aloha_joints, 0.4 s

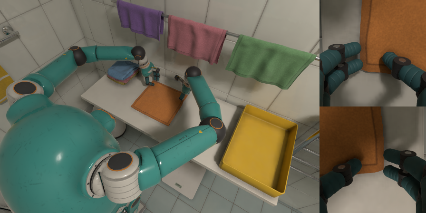R joints 82 44 -65 75 -100 69 -134, 614 -112 887, 23 23 -95, 97 0 24, 26, tips 0 -23 145, 12 21 147, -12 21 147. L joints 83 43 -66 81 -106 71 -120, 600 92 888, 27 -18 -95, -96 -10 -25, 25, tips 0 21 146, 12 -22 147, -12 -20 147. Torso joints 468. Base. Camera -14 -412 1667, 48 37 -79, 58 -81 -2
[1.446, 0.752, -1.150, 1.411, -1.850, 1.240, -2.101, 0.20, 0.000, 0.021, 0.146, 0.012, -0.022, 0.147, -0.012, -0.020, 0.147, 1.433, 0.771, -1.129, 1.312, -1.750, 1.207, -2.347, 0.21, 0.000, -0.023, 0.145, 0.012, 0.021, 0.147, -0.012, 0.021, 0.147, 0.468, 0.000, 0.000, 0.000]

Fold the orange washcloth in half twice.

[1.460, 0.779, -1.144, 1.466, -1.885, 1.237, -2.049, 0.26, 0.000, 0.025, 0.146, 0.012, -0.024, 0.147, -0.012, -0.024, 0.147, 1.445, 0.805, -1.122, 1.376, -1.782, 1.195, -2.296, 0.26, 0.000, -0.025, 0.145, 0.012, 0.024, 0.147, -0.012, 0.024, 0.147, 0.468, 0.000, 0.000, 0.000]
